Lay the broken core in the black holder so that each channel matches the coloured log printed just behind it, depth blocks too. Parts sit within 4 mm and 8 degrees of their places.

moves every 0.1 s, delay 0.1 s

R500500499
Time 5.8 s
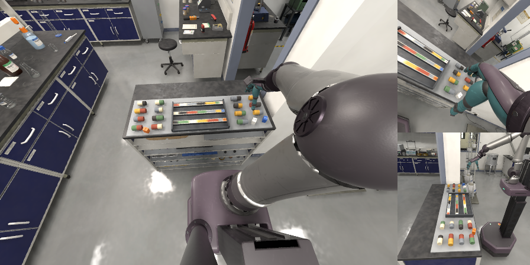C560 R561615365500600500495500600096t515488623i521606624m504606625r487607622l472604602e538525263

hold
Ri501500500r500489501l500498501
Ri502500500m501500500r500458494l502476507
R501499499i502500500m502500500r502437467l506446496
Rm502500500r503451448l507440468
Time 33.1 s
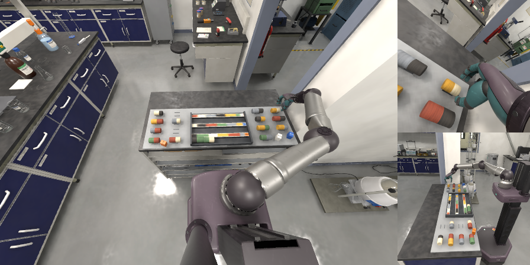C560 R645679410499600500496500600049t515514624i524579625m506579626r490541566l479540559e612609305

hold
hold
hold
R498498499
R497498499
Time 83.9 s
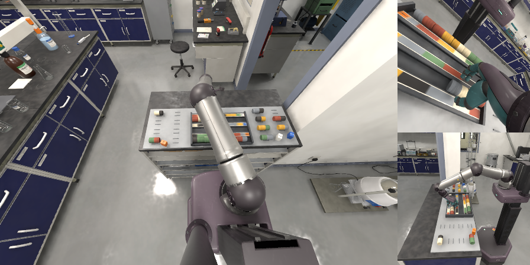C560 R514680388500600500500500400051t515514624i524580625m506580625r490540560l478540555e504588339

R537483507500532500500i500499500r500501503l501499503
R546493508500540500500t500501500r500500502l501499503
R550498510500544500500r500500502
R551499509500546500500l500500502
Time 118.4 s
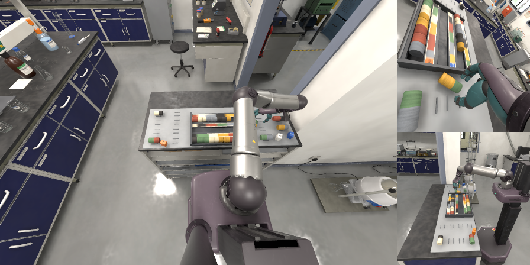C560 R600678380500600501410500544049t515515624i523579625m506579625r490541566l479539559e547600348

R500500499
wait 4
R499499499
hold
hold
R499499499
hold
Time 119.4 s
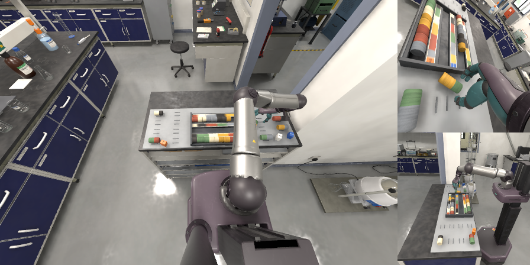C560 R600678380500600501409500542049t515515624i523579625m506579625r490541566l479539559e547600348

hold
R499500498t500501500i500499500m500499500
R496503495502501504500t500504500i500498500m500498500
R493507492503503507500t500510499i500495500m500495499r500500498l500500498e507495498
R490510489505504510500t500504500i500498500m500498500r500499500l500499500e514492497
R490511489505504510500t500498500r500500501e514494497
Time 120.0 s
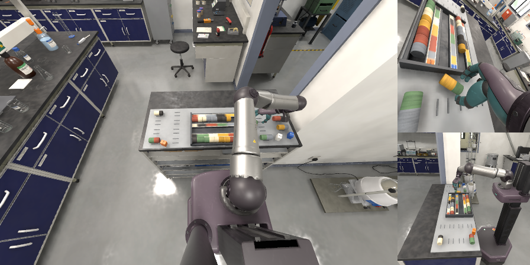C560 R599680379496600502410496544042t515519624i523577625m506577625r490541566l479539559e548599347

R492509492503503508500r500500501
R496507495
R498508498
R498510500
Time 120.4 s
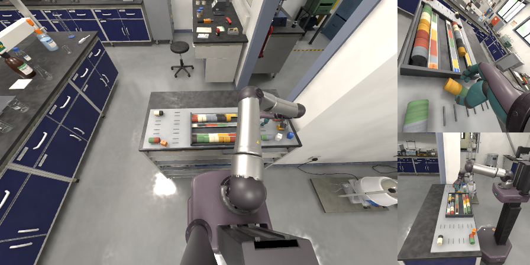C560 R596683376487599507413485547043t515518624i523576625m506576625r490540566l478538559e552598347

R498512500
R498512500
R498510499
R498507499
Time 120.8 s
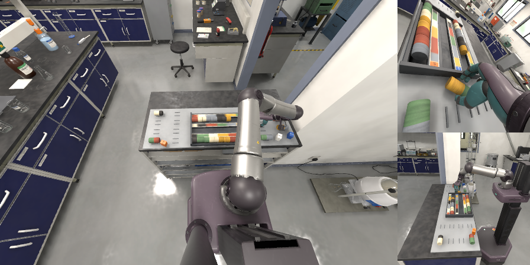C560 R595687377487599507413485547044t515517624i523576625m506576625r490540566l478538559e552600347

hold
hold
hold
Rt500506500i500494500m500494500
Rt500512500i500488500m500488500
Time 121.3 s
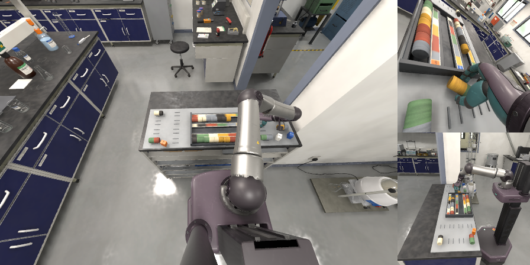C560 R595689377487599507413485547043t515517624i523576625m506576625r490540566l478538559e552602347

Rt500512500m500489500
Rt500507499i500498499m500498499r500500499
Rt501519494i499493497m500494496r500500497l501501498
Rt503530489i498488496m499488494
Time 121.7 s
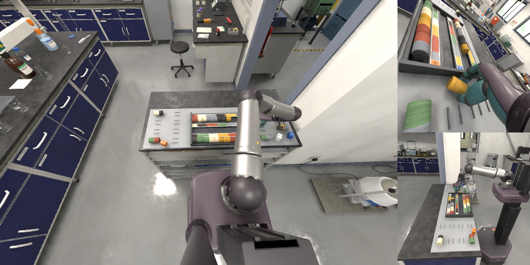C560 R595689377487599507413485547032t515522625i524569626m506569626r490540566l478538559e552601347

R500498500i498486496r500500497l501501497
R500496500t503530489i498483495m499484494r500500497
R500489499t503529490r500500497l500500498
R499481499r500500497l500500498
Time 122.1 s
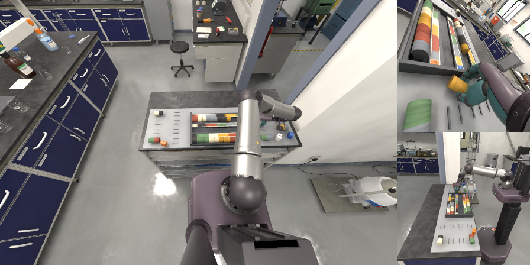C560 R595689377487599507413485547030t515525624i523570625m506570625r490540562l479540556e552601347

R495469501500504499500
R489461503499509498500r500501497l500501498
R480466507498519496500
R471479511497528496500m500485495r500501498l500501498
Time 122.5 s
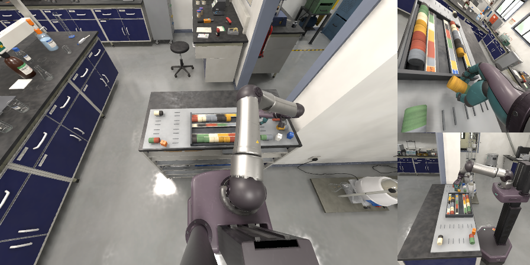C560 R594680377488599507415486551029t515525624i523569625m506569625r490540559l479540554e548595346

R462491515496536496500e437473493
R457496518496542496500t502530489r499501499l500501498e428478489
R455498519496544497500
R456498518496544497500
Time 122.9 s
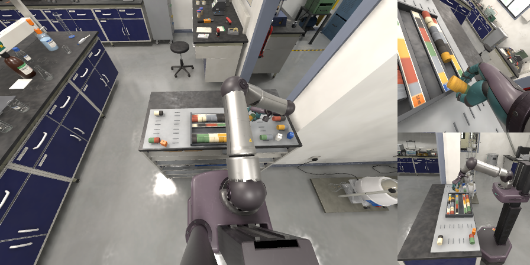C560 R582675382495600506441493580029t515525624i523569625m507569625r490541557l478541552e529585344

R462500516496539498500m499485494r500501499
R469501513496532499500
R480502509498521499500
R489502505499512499500e479502491
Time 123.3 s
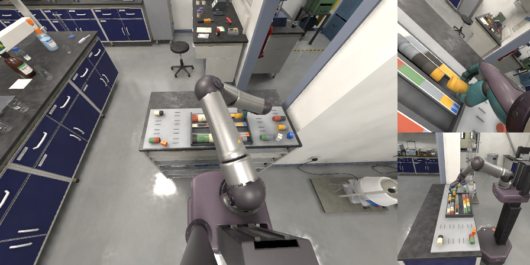C560 R569676388499600501485498599029t515525624i523569625m506569625r490543556l478542551e507579336

hold
R499500500500502500500
hold
hold
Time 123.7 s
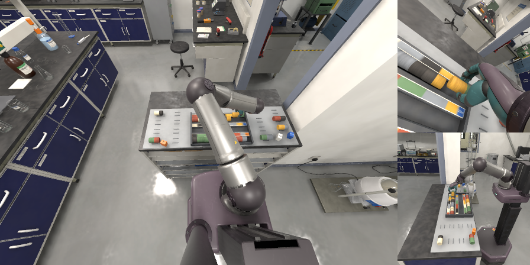C560 R566676390500600501496499600029t515525624i523569625m506569625r490543556l478542551e501579334

hold
hold
hold
R502499499
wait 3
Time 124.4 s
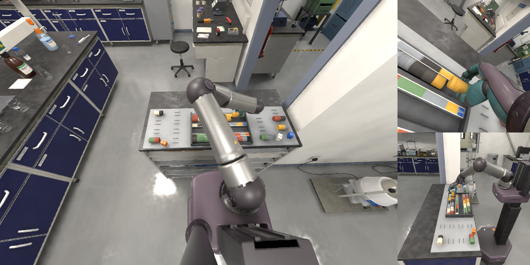C560 R566676390500600501496499600029t515525624i523569625m506569625r490543556l478542551e501579334

R501502499500501500500
R501506498
R501512498
R501517499500501500500
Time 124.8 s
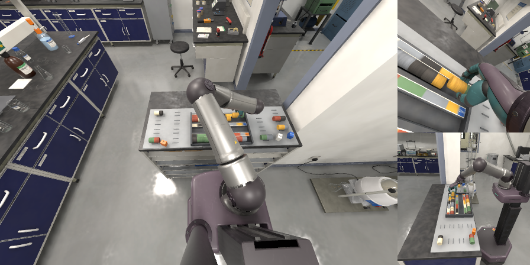C560 R566678390500600500496500600029t515525624i523569625m506569625r490543556l478542551e501580334

R500519499
R499518499
R499513499
R499508499
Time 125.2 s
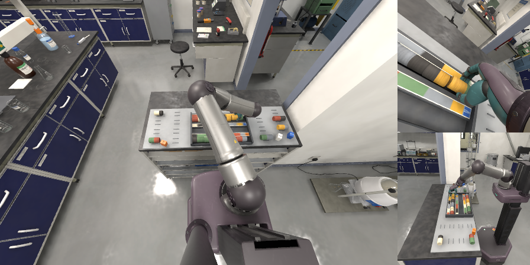C560 R566684389500600500497500600029t515525624i523569625m506569625r490543556l478542551e502583336

R499505499
R499503499
R499501499e496504500
hold
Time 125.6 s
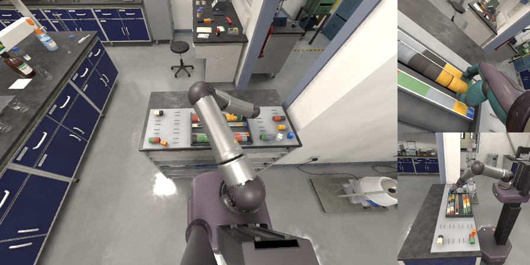C560 R565687389500600500497500600029t515525624i523569625m506569625r490543556l478542551e502585337

hold
hold
Re507491500
Re520476499
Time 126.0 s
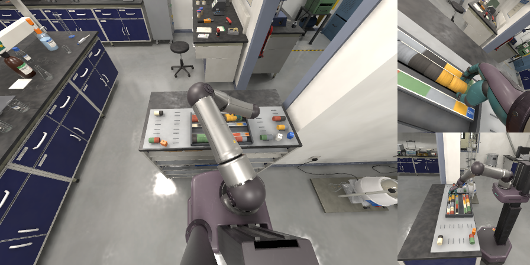C560 R565687389500600500497500600029t515525624i523569625m506569625r490543556l478542551e501586337

Re532464498
Re540460496
Re543461495
Re544465493
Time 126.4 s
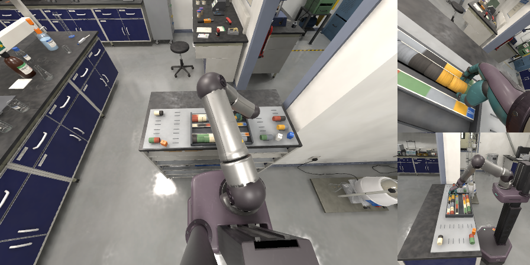C560 R565687389500600500497500600029t515525624i523569625m506569625r490543556l478542551e510576336

Re545469492
Re545474491
Re545478491
Rt503526492i499487497m500487495e544481490
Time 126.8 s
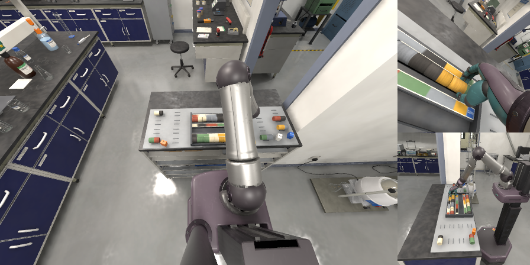C560 R565687389500600500497500600029t515525624i523569625m506569625r490543556l478542551e526564334

Rt501511498i500494499m500494498e533487492
Rt500499500i500501500m500501500
Rt500498500i500503500m500503500
Rt500496500i499505500m500505500
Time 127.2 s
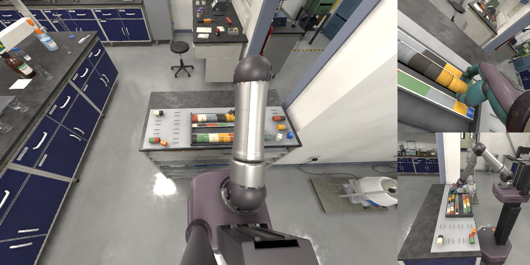C560 R565687390500600500497500600033t515523624i524571625m506571626r490543556l478542551e537559331

R500493499t500490500i500510500m500509500r500500503l500499503
R500486499t500492500i500506500m500506500r500499504
R494473500r500498507l501498506
R486463500t500499500l500499504
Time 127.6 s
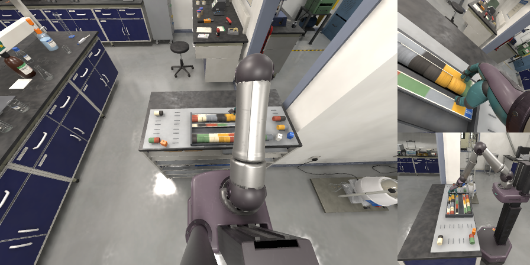C560 R565684389500600500497500600049t515515624i523579625m507579626r490542559l478541553e538558330

R471466502r500501503l500500503
R457478503t500501500r500500502l500500502
R446491505r500500502e472492490
R438497506r500499502e465497494
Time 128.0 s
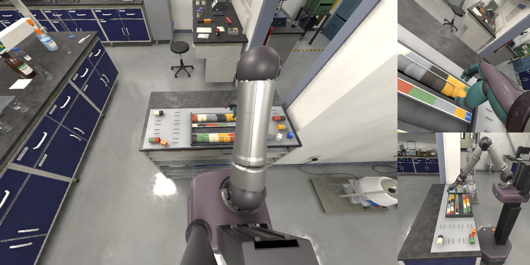C560 R554674391500600500497500600049t515514624i523579625m507579625r490541564l478540558e535549322

R436499505l501500501e461500494
R435499505e461502493
R435500505e461503493
R434499505e462505493
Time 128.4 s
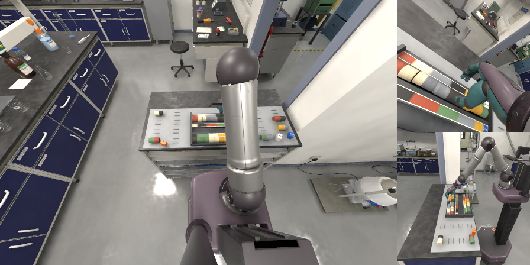C560 R532673393500600500497500600049t515515624i523579625m507579625r490540566l479540559e523548319

R434499505e463506492
R435499506e466507492
R435499505e469508493
R435499506e471508494
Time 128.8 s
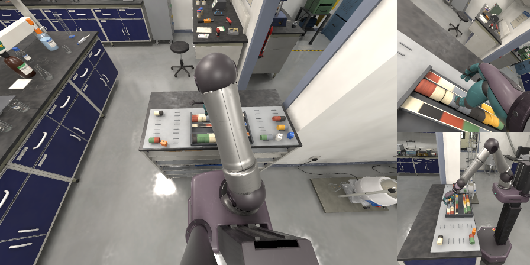C560 R509673395500600500497500600049t515515624i523579625m507579625r490540566l479540559e510550316

R435499505e474510495
R436499506e476511497
R436499506e478513498
R435499506e478514499
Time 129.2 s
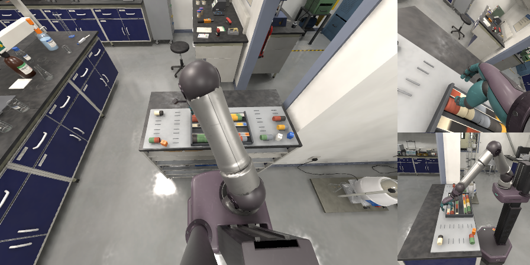C560 R486673397500600500497500600049t515515624i523579625m507579625r490540566l479540559e500553314

R435499505e479517501
R436498505e480518502
R436499505e480521504
R436499505e479523505
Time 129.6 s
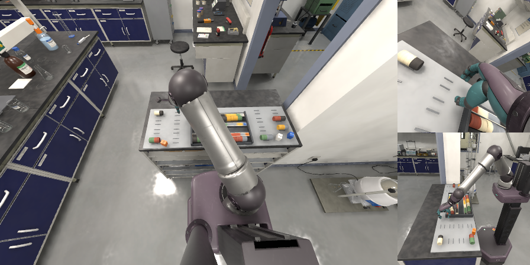C560 R463673399500600500497500600049t515515624i523579625m507579625r490540566l479540559e493558314

R436499506e479527506
R437500505e479530506
R444504504500500501500e479532506
R453509504e480533506
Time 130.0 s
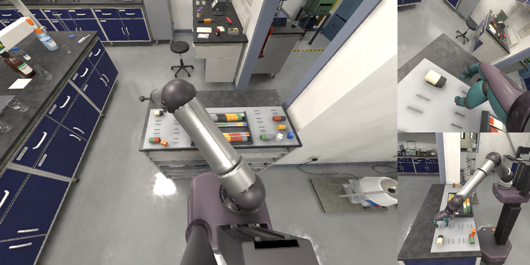C560 R440674401500600500497500600049t515515624i523579625m507579625r490540566l479540559e486567316

R467511502e485528505
R481510501
R492505500
hold
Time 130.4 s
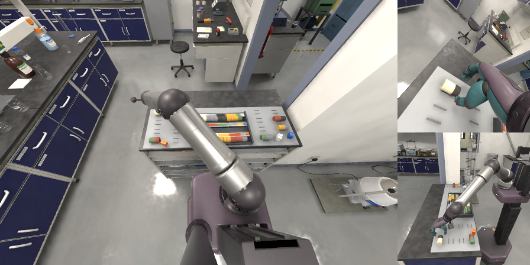C560 R429677402500600500497500600049t515515624i523579625m507579625r490540566l479540559e481576318

hold
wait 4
R502498499
hold
hold
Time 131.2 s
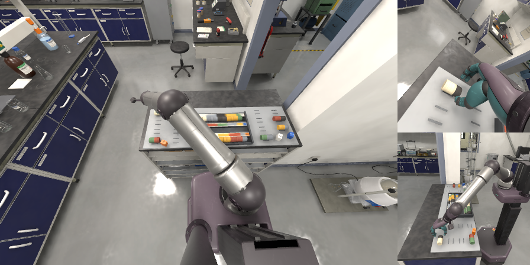C560 R428678402500600500497500600049t515515624i523579625m507579625r490540566l479540559e481577318

hold
R499501499t500503500i500497500m500498500
R496505500t500505500i500498500
R494512500t500501500i501500500m500499500
R494518500t500501500i500499500m500499500
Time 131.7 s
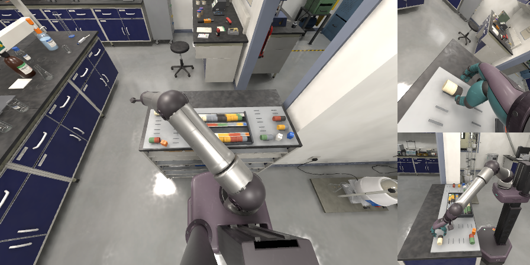C560 R427679403500600500497500600044t515518624i523577625m506577625r490540566l479540559e480578318

R497523499t500499500i500499500
R499522499
R501518499
R501511499501499500500
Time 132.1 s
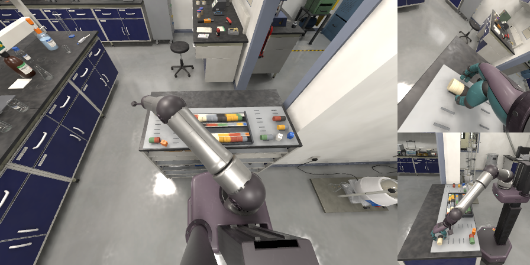C560 R426686403500600500497500600044t515517624i524576625m506576625r490540566l479540559e478584319

R501505499
hold
R502500499500500500500
hold
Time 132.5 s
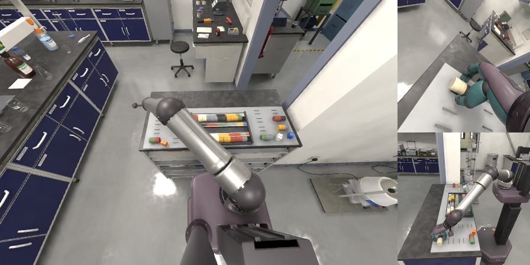C560 R426689403500600500496500600044t515517624i524576625m506576625r490540566l479540559e477586319

hold
Rt500506500i500494500m500494500
Rt500512500i500488500m500488500
Rt500512500i500489500m500488500
Rt500503499i500499499m500499499
Rt501515496i499495498m499495497r500500498l500500499
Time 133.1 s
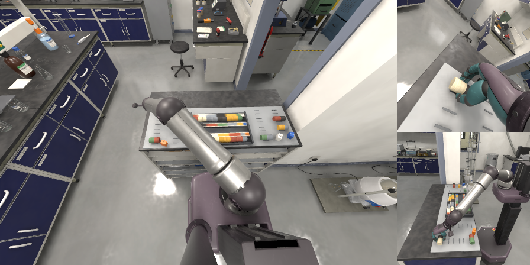C560 R426689403500600500497500600031t515522625i524569626m507569626r490540566l479540559e477586319

Rt503527491i498490496m499490495r500500497l500500497
R501497499t503530489i498486496m499487494
R501495499t503530489i498483495m500484494r500500497l501500498
R501488499t503529490r500500497l501501498
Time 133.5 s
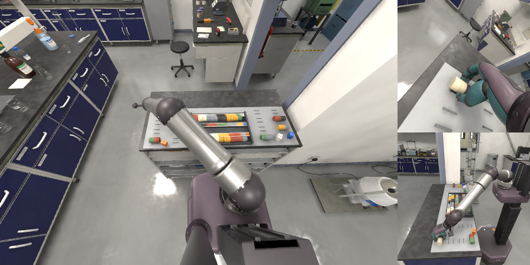C560 R426689403500600500497500600029t515525624i523570625m506570625r490540563l479540557e477586319

R502480498l501501498
R506465496r500500497l500500498
R513455493l500500498
R526460487
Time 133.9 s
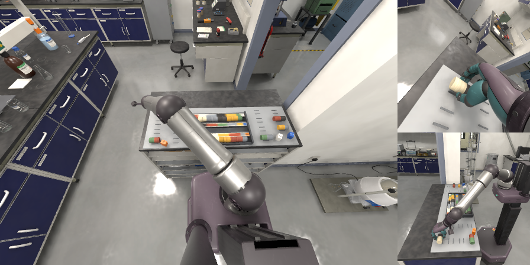C560 R426683402500600500496500600029t515525624i523569625m507569625r490540560l479540554e478582318

R538474480r500501498l500501498
R550489474
R556495470
R560498468r500501499l500501499
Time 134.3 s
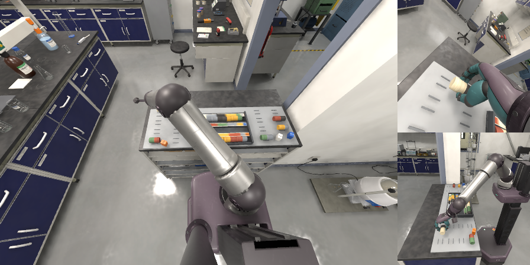C560 R438673397500600501497499600029t515525624i523569625m507569625r490541558l478541552e483566312

R560499467
R561499468
R561499468i499484496r499501499
R561498468
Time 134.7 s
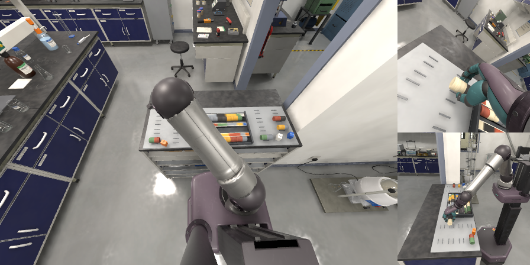C560 R458673386500600501496499600029t515525624i523569625m507569625r490542557l478542551e485556303

R560499468
R560499468
R558500469e490498480
R552503472e487505486
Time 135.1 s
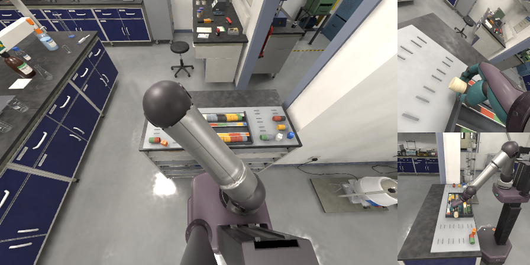C560 R479673376500600501496499600029t515525624i525569625m507569625r490542556l478542551e484551294

R543507477e485510492
R530508484e487512497
R518506491e491509500
R509503496e495505501
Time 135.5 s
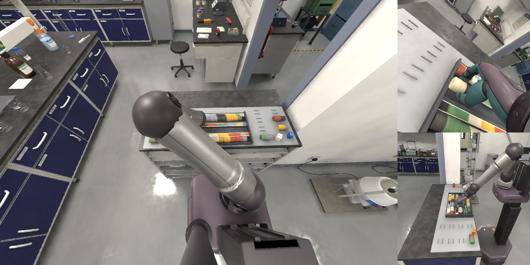C560 R495675368500600500496500600029t515525624i525569625m507569625r490542556l478542551e479554290

Re498502501
hold
hold
hold
hold
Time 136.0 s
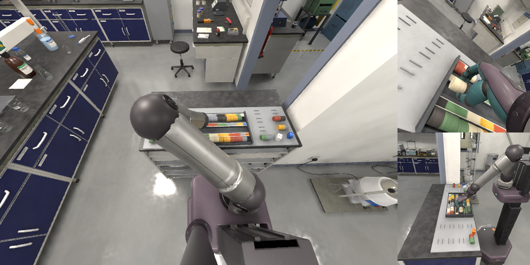C560 R497676367500600500497500600029t515525624i525569625m507569625r490542556l478542551e477555290

R500500498
hold
hold
hold
R502502500
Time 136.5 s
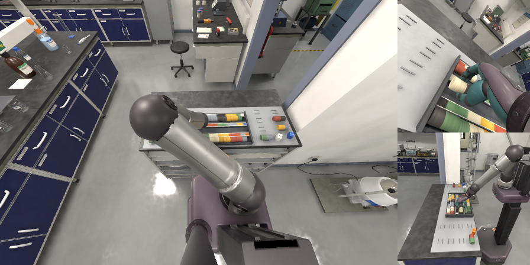C560 R497676366500600500497500600029t515525624i525569625m507569625r490542556l478542551e477556290

R503506500500499500500
R503512500
R502517500
R501519500
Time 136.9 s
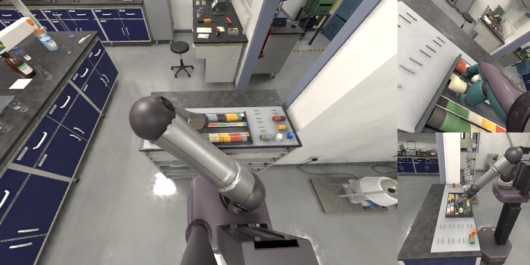C560 R497679367500600500496500600029t515525624i525569625m507569625r490542556l478542551e476558291

R500518499
R499514499
R499509498
R499505499
